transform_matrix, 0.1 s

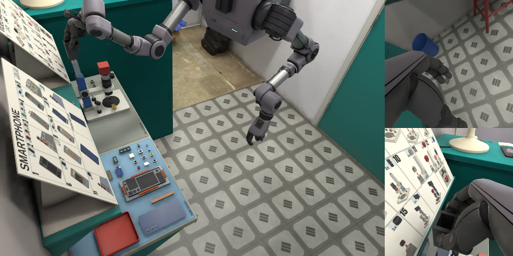R 621 -375 1243, 48 -12 -87, -26 -97 -2, 30, tips 14 23 124, 22 68 125, 5 68 125, -12 43 56, -28 40 51. L 80 304 829, -34 10 -94, -94 7 34, 79, tips 15 0 124, 25 -93 125, 5 -94 126, -11 -40 66, -27 -38 59. Base. Camera 984 699 1857, -50 -47 -73, -72 69 5
right matrix: 0.837 -0.259 0.483 0.621 -0.232 -0.966 -0.116 -0.375 0.496 -0.015 -0.868 1.243; gripper: 0.030; thumb: 0.014 0.023 0.124; index: 0.022 0.068 0.125; middle: 0.005 0.068 0.125; ring: -0.012 0.043 0.056; little: -0.028 0.040 0.051
left matrix: -0.104 -0.936 -0.335 0.080 -0.992 0.073 0.103 0.304 -0.072 0.343 -0.937 0.829; gripper: 0.079; thumb: 0.015 0.000 0.124; index: 0.025 -0.093 0.125; middle: 0.005 -0.094 0.126; ring: -0.011 -0.040 0.066; little: -0.027 -0.038 0.059
base: 0.000 0.000 0.000

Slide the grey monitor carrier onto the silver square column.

right matrix: 0.837 -0.259 0.482 0.620 -0.232 -0.966 -0.116 -0.375 0.496 -0.015 -0.868 1.239; gripper: 0.015; thumb: 0.018 0.054 0.114; index: 0.021 0.053 0.121; middle: 0.005 0.054 0.120; little: -0.027 0.040 0.051
left matrix: -0.104 -0.937 -0.335 0.080 -0.992 0.073 0.103 0.304 -0.072 0.343 -0.937 0.829; index: 0.025 -0.094 0.125; ring: -0.012 -0.041 0.065; little: -0.027 -0.038 0.060
